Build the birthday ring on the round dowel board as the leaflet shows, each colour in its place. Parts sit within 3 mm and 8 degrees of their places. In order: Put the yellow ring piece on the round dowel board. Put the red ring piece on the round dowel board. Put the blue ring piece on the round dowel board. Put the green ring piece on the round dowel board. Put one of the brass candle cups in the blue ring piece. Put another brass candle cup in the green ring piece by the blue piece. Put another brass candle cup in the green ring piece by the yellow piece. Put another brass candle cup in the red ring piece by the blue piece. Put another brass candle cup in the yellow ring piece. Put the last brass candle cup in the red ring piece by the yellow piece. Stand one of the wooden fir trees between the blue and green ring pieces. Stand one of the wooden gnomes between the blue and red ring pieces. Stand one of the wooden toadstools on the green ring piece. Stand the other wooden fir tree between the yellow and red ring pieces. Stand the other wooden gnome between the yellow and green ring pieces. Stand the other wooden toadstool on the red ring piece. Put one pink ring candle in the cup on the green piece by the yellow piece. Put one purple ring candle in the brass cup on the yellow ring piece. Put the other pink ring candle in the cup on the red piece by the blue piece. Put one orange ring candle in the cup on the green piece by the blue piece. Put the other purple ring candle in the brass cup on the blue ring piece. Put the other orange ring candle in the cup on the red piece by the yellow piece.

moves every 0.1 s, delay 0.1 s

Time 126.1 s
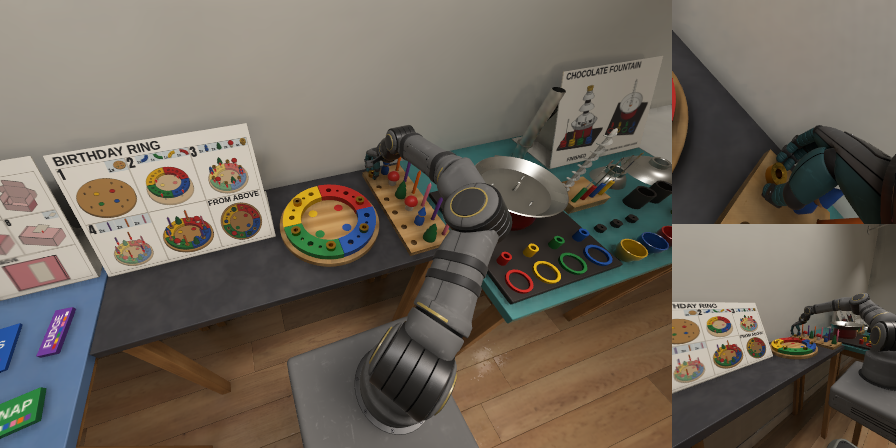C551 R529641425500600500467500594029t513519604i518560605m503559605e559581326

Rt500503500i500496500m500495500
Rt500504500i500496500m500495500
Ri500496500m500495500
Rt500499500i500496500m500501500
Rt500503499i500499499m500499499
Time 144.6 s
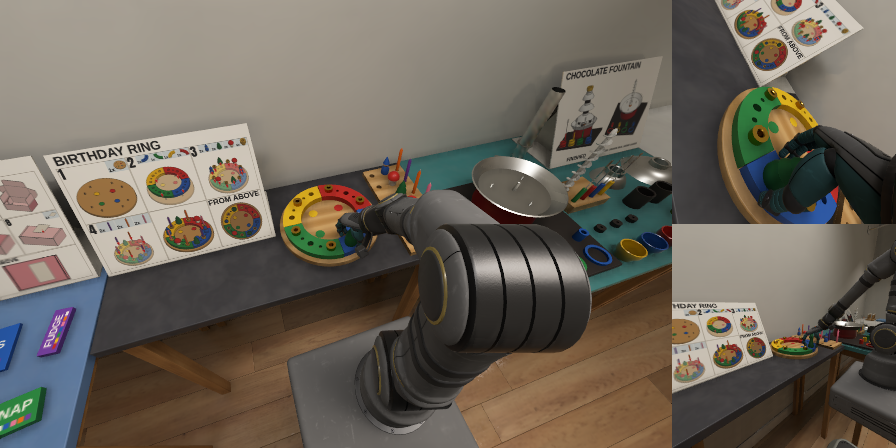C551 R509637355502600503434499575046t512510605i517569605m503569605e528540275

R499495500i500499500
R499489500
R499480501
R500473501
R501466501
R503463501500502500500t500501500i500499500
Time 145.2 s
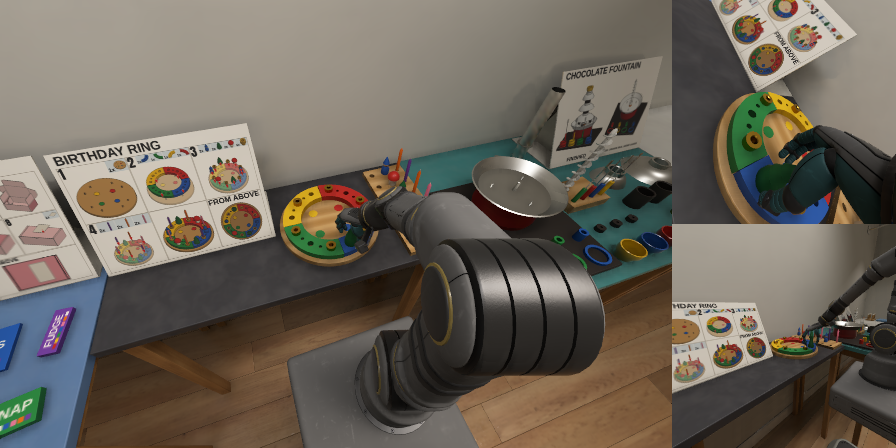C551 R509631355502600503434499575045t512510605i517568605m503568605e528541271

R509469504500508500500e493502482
R517478508500514500500
R522488511500519501500m500499500
R525494512500521501500
R526498512499522501500m500499500
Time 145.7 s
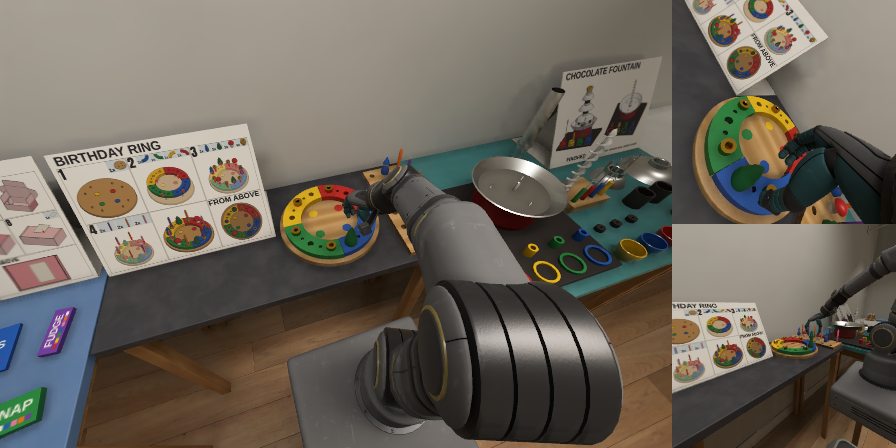C551 R513620356502600503442499582044t513511605i517567605m503568605e526541263

R526499512499522500500
R526500513500523500500t500505500i500497500m500498500
R526500513500523500500t500501500i500499500m500499500
R527500512500523500500t500504500i500497500m500498500
R527499512500522500500t500499500i501500500m500499500
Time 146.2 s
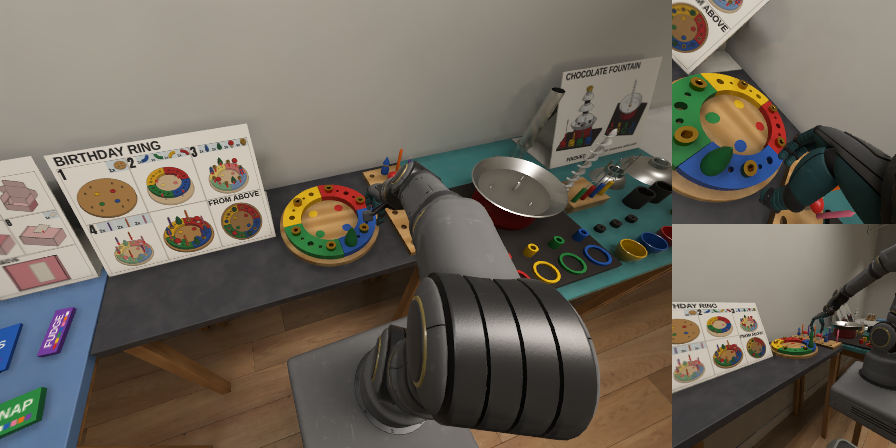C551 R525619361501600502475499597040t513514605i517566605m503566605e524541265

R527500512500522500500
R526500513500522501500t500499500
R526500513500523501500
R526500513500523501500t500501500
R526500513500523500500i499499500
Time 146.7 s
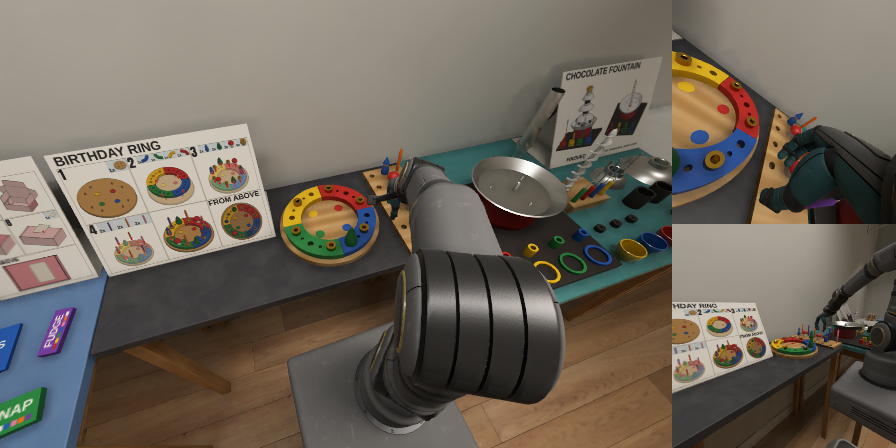C551 R536619366501600501508499600040t513513605i518566605m504566605e522541270

R526501513500522500500i499500500
R528501514500522500500i500499500m500499500
R531502514500521500500
R535506514500516500500
R537512513500511500500
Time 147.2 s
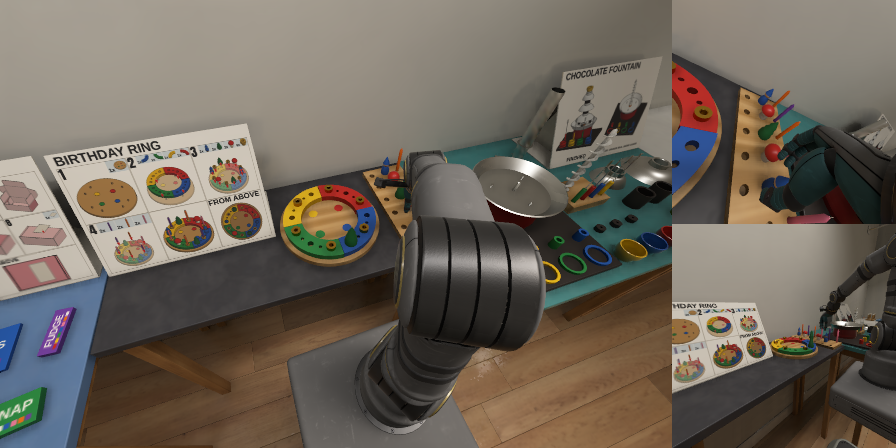C551 R548620372500600500540500592039t513514605i518565605m504565605e524541277

R529522510
R518530507
R507535503
R502535501
R500531500
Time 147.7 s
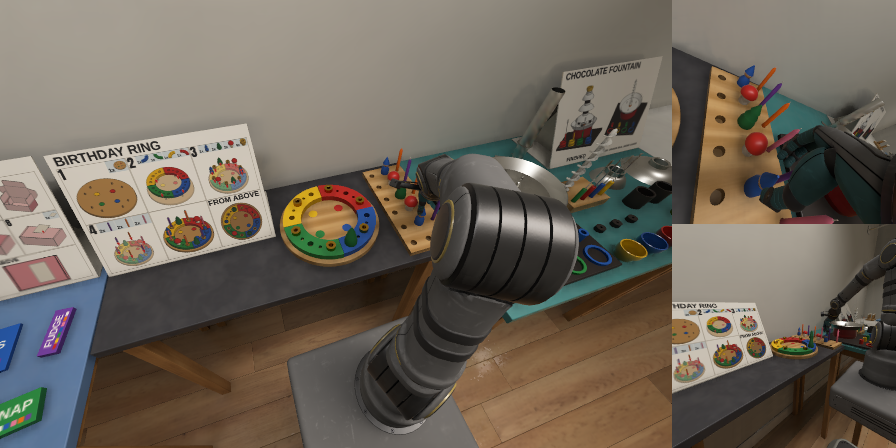C551 R558629376500600500549500587038t513514605i518565605m504565605e534542286

R499525500
R500519499
R500513500
R501508500
hold
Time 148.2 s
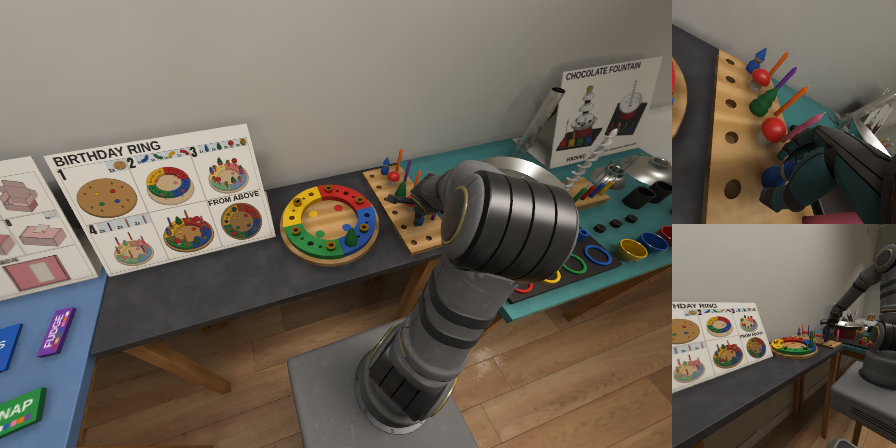C551 R558640376500600500549500587038t513514605i518565605m504565605e538543291

hold
R500500500t500503500i500498500m500497500
Rt500505500i500496500m500495500
Ri500496500m500495500
Rt500505500i500496500m500495500
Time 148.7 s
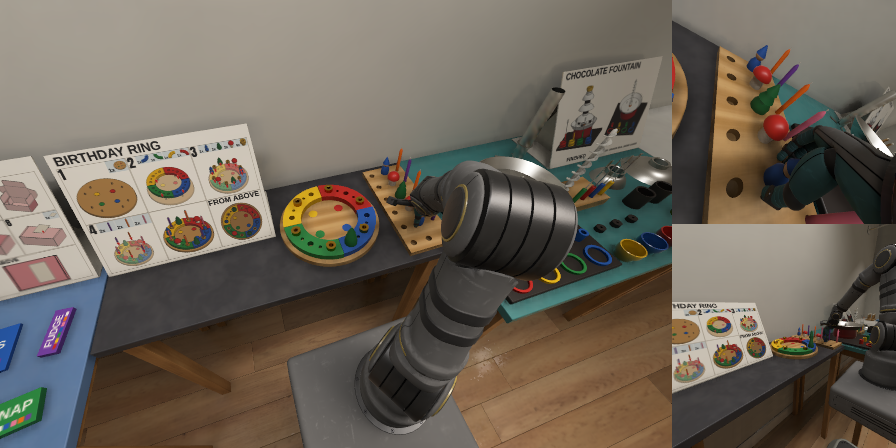C551 R559641376500600500549500587032t513517605i518562605m504561605e538544292

Rt500504500i500496500m500495500
Rt500504500i500496500m500495500
Rt500505500i500496500m500495500
Rt500500499i500496500m500499500
Ri500496500
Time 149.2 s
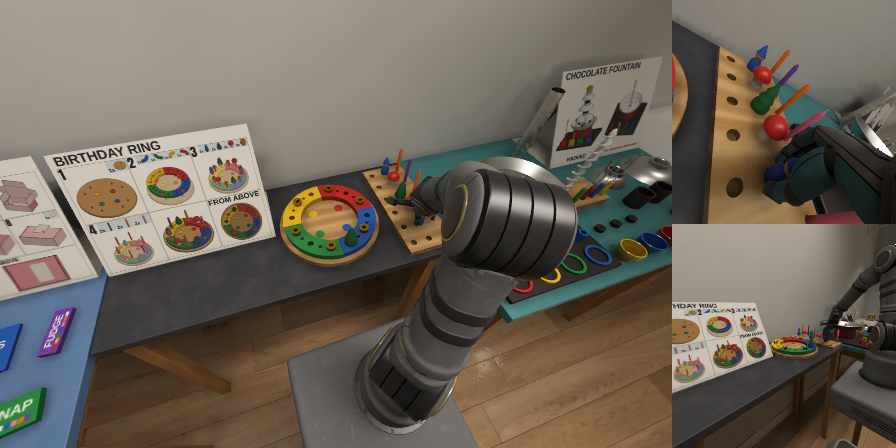C551 R558641376500600500548500587022t513521605i518556605m503556606e538544292

Ri500496500
Rt500503500i499500500m500498499
Rt501509499i499498499m500497499
Rm500497499
Rt500509498i500496499m500496499
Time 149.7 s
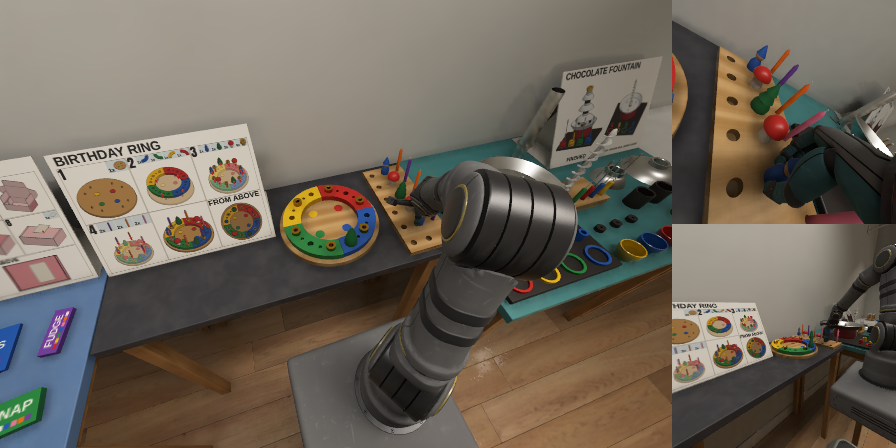C551 R559641376500600500549500587021t513522604i517555605m503555605e538544292

Rt500509498i500495499
R500496501t500510498i500494499m500495499
R499492500i500494498
R500488500m500495498
R500485500t500510497i500494498
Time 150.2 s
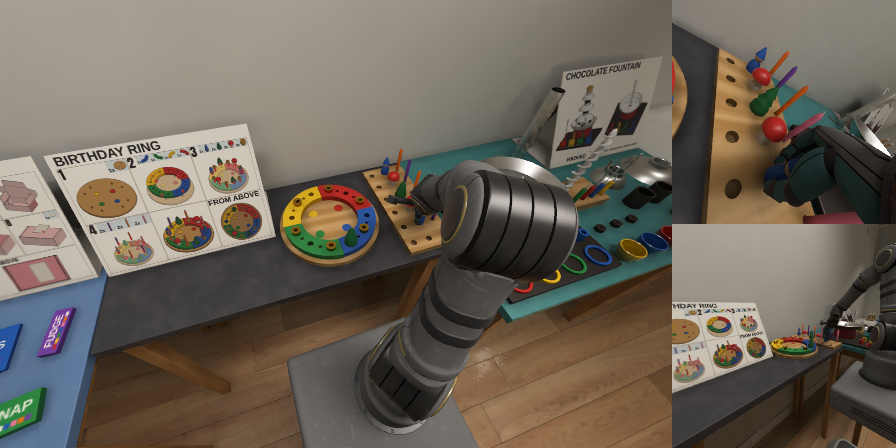C551 R558639375500600500549500587020t513522604i518554605m503555606e538543291

R500481500t500511497m501495498
R497477500
R488478497
R478481494500499500500m500494498
R470486492500496500500t500512497
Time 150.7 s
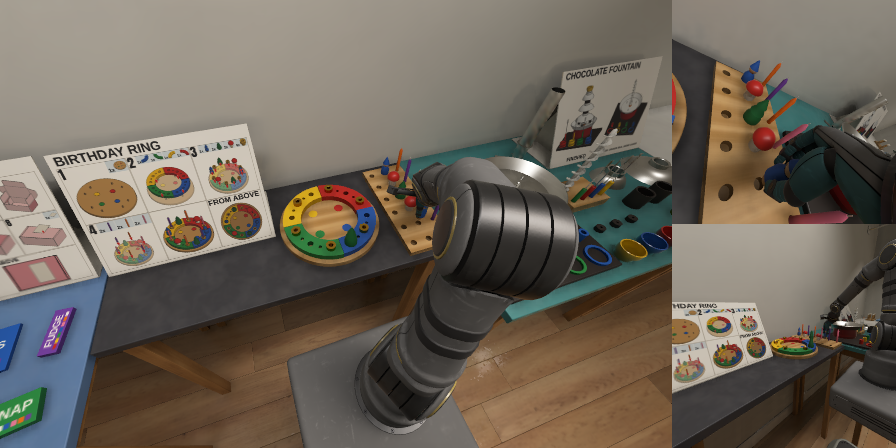C551 R557632375500600500549500587019t513522604i518553605m504555605e534542286

R469490493500491500500
R472495496499485500500i499494499
R477498500499481501500
R482499502500478501500t500513497i499493498
R485499504500477500500
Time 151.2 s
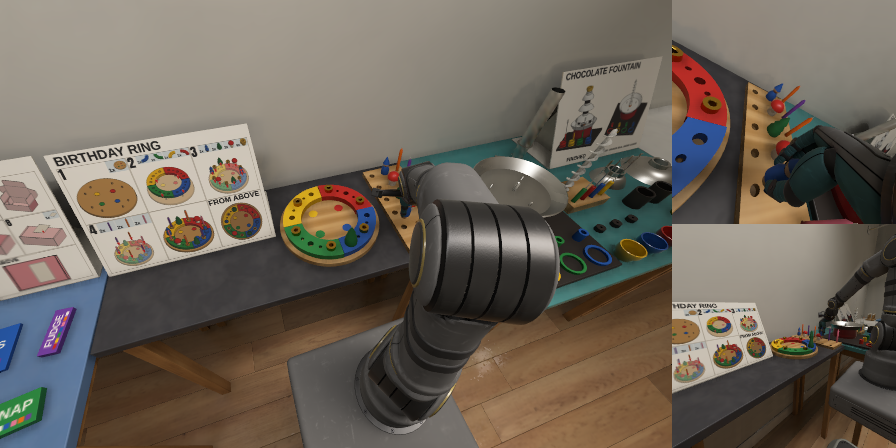C551 R545627373500600500532500595019t513523604i518553605m503555606e527541281

R486499503500477500500
R486500504500477500500
R486500504500476500500
R485501504500476500500
R485501504500476500500
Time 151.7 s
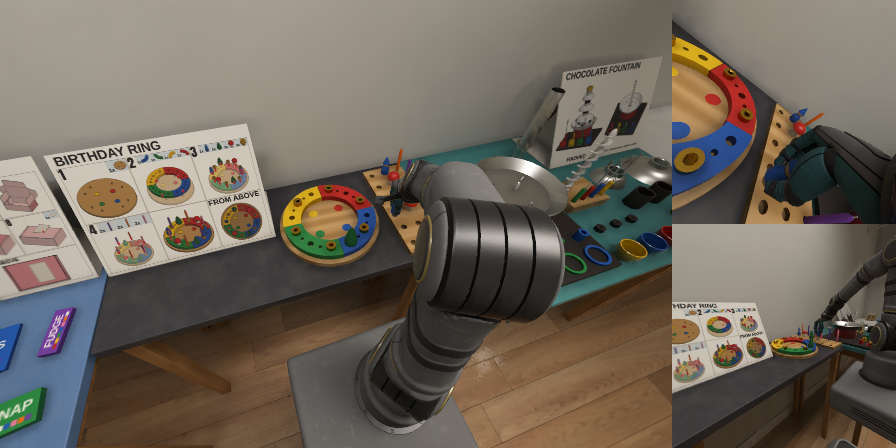C551 R538627374500600500499500600019t512523605i517553605m503555606e528541281

R485500504500476500500
R486500504501477500500
R486500504500477501500
R487500504500477501500
R487499503500477500500
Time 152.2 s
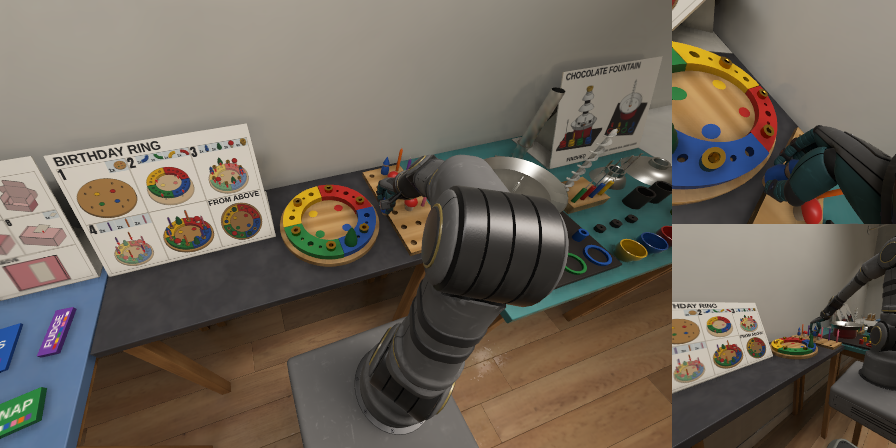C551 R533628375500600500468500595019t512523605i517553605m503555606e531541284

R487499503500477500500
R486500503500477500500
R486500504500477500500e514505514
R486501504500477500500
R486503504500478501500
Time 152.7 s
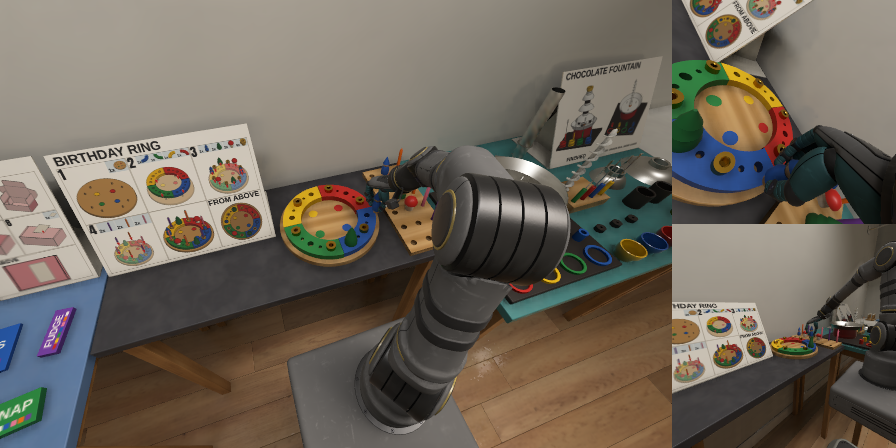C551 R526627377501600500435500576019t512523605i517553605m503555606e535543290

R487506503500479501500
R490509503500485500500
R494510502500492500500
R497507501
R499504500
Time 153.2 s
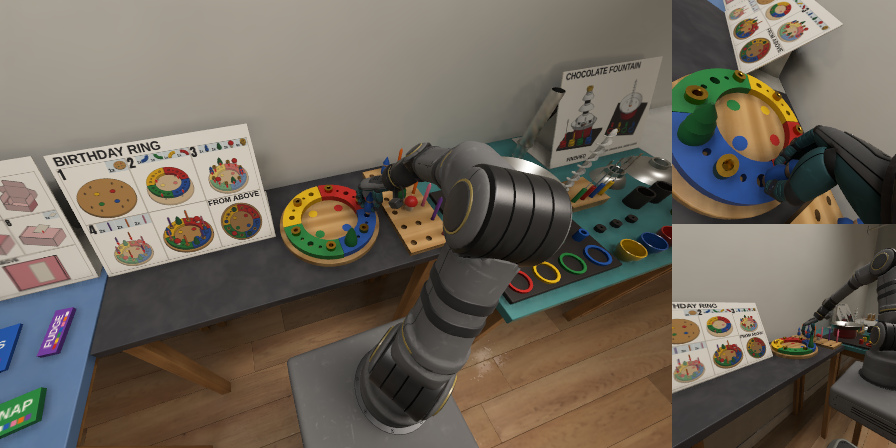C551 R522630378500600500419500559019t512523605i517553605m503555606e540545296

hold
hold
hold
R500501499502500500500
R499502498503500500500
hold
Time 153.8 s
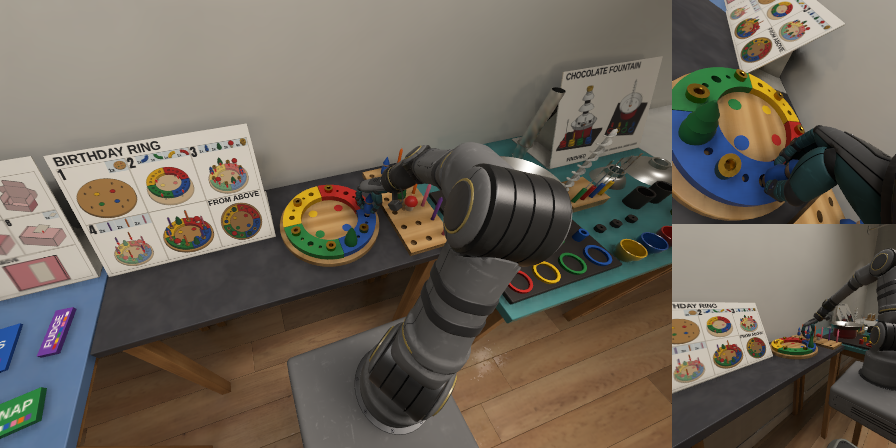C551 R521631377500600501419499559019t512523605i517553605m503555606e541546296

R499503499
R500504500
R501505501
R501506500
R501507500
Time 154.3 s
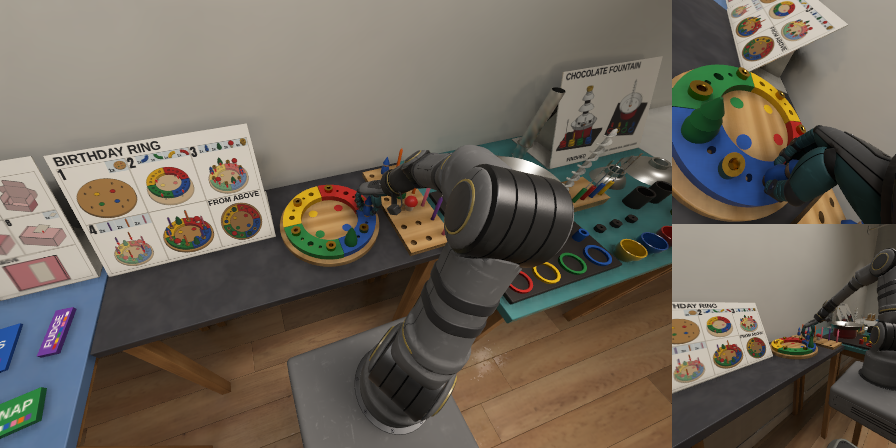C551 R521633377500600503419498559019t512523605i517553605m503555606e541545296

R500508500
R500507500
R500505500
hold
hold
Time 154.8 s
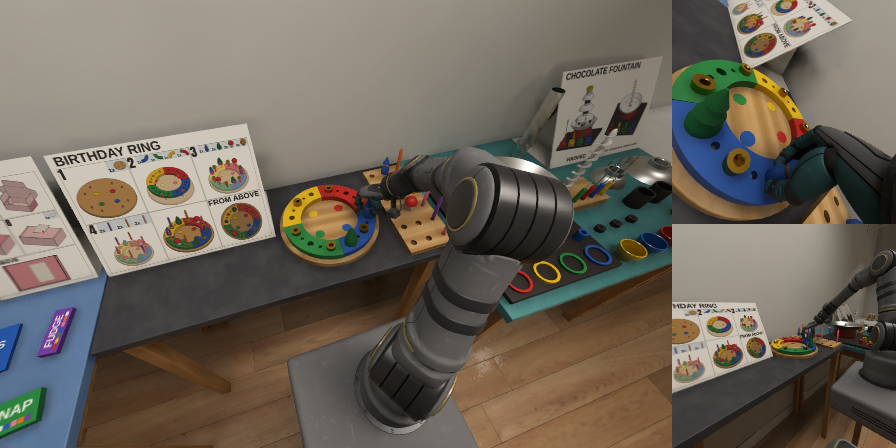C551 R521636377500600503419498559019t512523605i517553605m503555606e542546297

hold
Rt500510497i500496499m501495498
Rt500503499i500499499m500498499
Rt500499500i500501500m500501500
Rt500499500i500501500m500501500
Rt500498500i500502500m500502500
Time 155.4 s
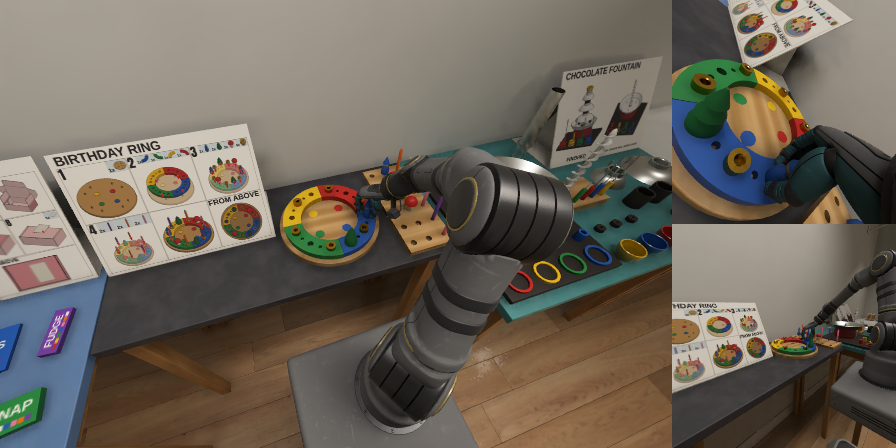C551 R521636377500600503419498559021t512521605i518554605m503556606e542546297

Rt500498500i500502500m500502500
R500500501t500495500i500506500m500506500
Rt500493500i500508501m500507500
Rt500495500i500507500
hold
Ri500502500
